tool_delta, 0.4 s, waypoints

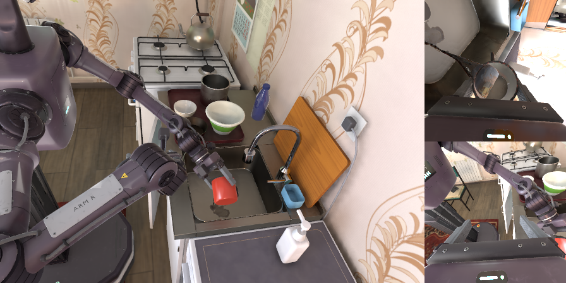R -104 599 543, -33 54 77, 94 10 33, 110. L 146 798 603, 68 47 -56, 47 -87 -16, 83. Camera 1707, 9 69 72, 99 -13 0

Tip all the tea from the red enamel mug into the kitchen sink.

R500500500 L501507501486498468490
